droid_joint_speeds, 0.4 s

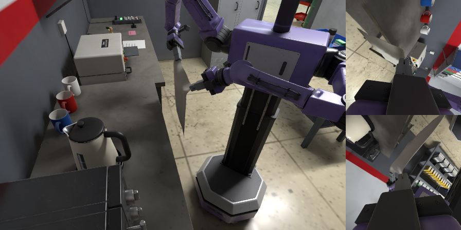R joints 154 24 -101 134 88 -124 -14, 134 -417 1133, 63 59 -50, -71 18 -69, 2. L joints 91 12 89 116 56 44 -73, 320 -223 1133, 5 -82 -57, 3 -57 82, 2. Torso joints 836. Camera 977 100 1613, -63 -41 -66, -55 84 0

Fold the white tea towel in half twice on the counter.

[-0.11, 0.19, 0.67, -0.23, 0.21, 0.43, 0.02, 1.00, -0.45, -0.04, -0.08, -0.37, -0.55, -0.33, 0.21, 1.00, 0.001]
